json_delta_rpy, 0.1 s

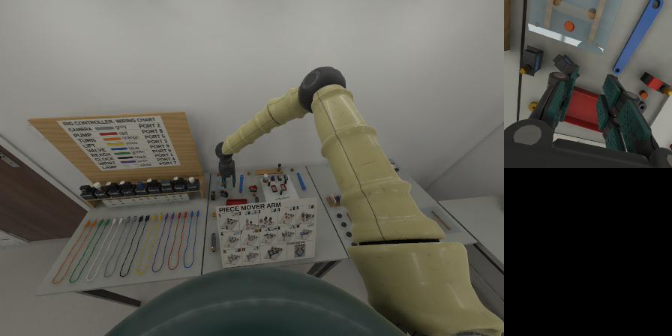R 756 66 114, -1 0 -100, 3 -100 0, 36. Base. Head -5 45. Camera 131 -7 847, 70 -6 -71, -9 -100 0

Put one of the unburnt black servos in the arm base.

{"arm": {"position": {"x": -3.5, "y": 21.7, "z": -0.9}, "rotation": {"roll": 0.0, "pitch": 0.1, "yaw": -0.2}}}
